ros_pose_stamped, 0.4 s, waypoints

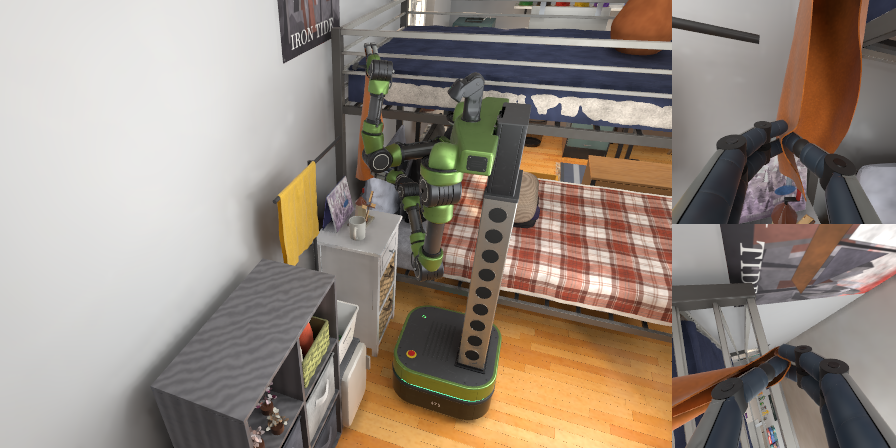R 487 -196 1570, 45 -78 43, -22 37 91, 0, tips 0 -5 145, 12 3 147, -12 3 147. L 452 -174 1050, 97 -24 9, -24 -97 0, 0, tips 0 5 145, 12 -4 147, -12 -4 147. Camera -140 1653 1985, 33 -77 -54, -93 -38 -3
right_pose: {position: {x: 0.4868, y: -0.1961, z: 1.5697}, orientation: {x: 0.518, y: 0.137, z: 0.220, w: 0.815}}
right_gripper: {position: 0.0000}
right_thumb: {thumb_x: 0.0000, thumb_y: -0.0045, thumb_z: 0.1451}
right_index: {index_x: 0.0115, index_y: 0.0028, index_z: 0.1470}
right_middle: {middle_x: -0.0115, middle_y: 0.0029, middle_z: 0.1468}
left_pose: {position: {x: 0.4520, y: -0.1743, z: 1.0496}, orientation: {x: 0.670, y: -0.083, z: 0.732, w: 0.090}}
left_gripper: {position: 0.0000}
left_thumb: {thumb_x: 0.0000, thumb_y: 0.0046, thumb_z: 0.1454}
left_index: {index_x: 0.0115, index_y: -0.0045, index_z: 0.1470}
left_middle: {middle_x: -0.0115, middle_y: -0.0037, middle_z: 0.1472}

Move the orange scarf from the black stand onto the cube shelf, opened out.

right_pose: {position: {x: 0.4874, y: -0.1000, z: 1.6742}, orientation: {x: 0.488, y: 0.204, z: 0.324, w: 0.785}}
right_thumb: {thumb_x: 0.0000, thumb_y: 0.0271, thumb_z: 0.1226}
right_index: {index_x: 0.0115, index_y: -0.0243, index_z: 0.1307}
right_middle: {middle_x: -0.0115, middle_y: -0.0240, middle_z: 0.1308}
left_pose: {position: {x: 0.5253, y: -0.1200, z: 1.1665}, orientation: {x: 0.669, y: -0.070, z: 0.740, w: -0.019}}
left_gripper: {position: 0.0003}
left_thumb: {thumb_x: 0.0000, thumb_y: -0.0276, thumb_z: 0.1226}
left_index: {index_x: 0.0115, index_y: 0.0227, index_z: 0.1307}
left_middle: {middle_x: -0.0115, middle_y: 0.0240, middle_z: 0.1303}
